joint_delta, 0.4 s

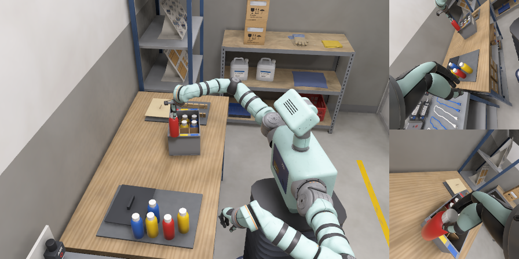R joints 89 87 -75 90 110 -119 146, 510 -491 302, 13 7 -99, 12 -99 -5, 25, tips 12 15 105, 17 53 106, 3 52 105. L joints 28 100 2 120 148 -79 1, 363 280 341, 5 -4 -100, -50 86 -6, 12, tips 12 -27 105, 17 -52 105, 4 -51 106. Torso joints 301. Base. Camera 554 993 1307, -8 -80 -60, -99 11 -1

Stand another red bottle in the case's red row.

R475509501328484515448485t502519496i500487496m500495498 L499500501500500500500499t500500500i500500500m500500500 B500500500
